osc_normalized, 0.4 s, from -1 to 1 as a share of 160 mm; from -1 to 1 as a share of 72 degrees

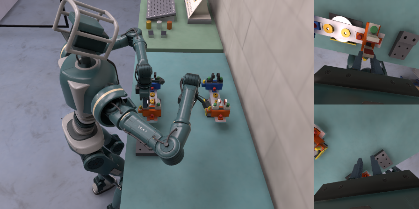R 337 -343 224, -1 0 -100, -85 -53 1, 24. L 255 -105 148, 0 1 -100, -51 -86 -1, 24. Base. Camera -212 -964 1110, 38 60 -70, 85 -52 2

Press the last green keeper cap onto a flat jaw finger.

[0.000, 0.000, 0.000, 0.000, 0.000, 0.000, 0.56, -0.001, 0.000, 0.098, 0.000, 0.000, 0.000, 0.56, 0.000, 0.000, 0.000]
